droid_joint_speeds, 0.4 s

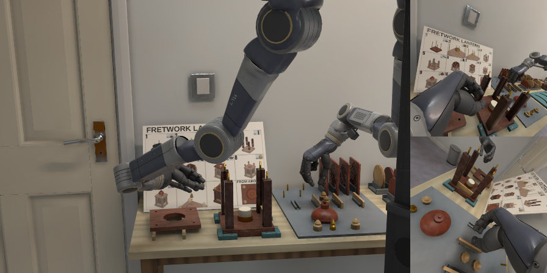R joints 15 12 10 77 35 -86 -87, 440 -235 91, 0 0 -100, 49 87 0, 12, tips 15 34 124, 24 61 126, 7 61 125, -10 40 66, -21 39 59. L joints 21 39 11 23 62 -94 -60, 502 166 146, -36 -79 -49, -83 51 -22, 11, tips 15 -34 124, 21 -60 126, 4 -60 125, -12 -60 122, -28 -62 109. Torso joints 771. Base. Camera -661 887 581, 82 -53 -21, -54 -84 -3

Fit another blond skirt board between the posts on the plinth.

[0.08, 0.06, 0.04, -0.26, 0.00, 0.10, -0.20, 0.88, 0.000, 0.000, 0.000, 0.000, 0.000, 0.000, 0.000, 0.000, 0.000, 0.000, 0.000, 0.000, 0.000, 0.000, 0.000, 0.00, 0.00, 0.00, 0.00, 0.00, 0.00, 0.00, 0.89, 0.000, 0.000, 0.000, 0.000, 0.000, 0.000, 0.000, 0.000, 0.000, 0.000, 0.000, 0.000, 0.000, 0.000, 0.000, 0.000, 0.000, 0.000, 0.000]
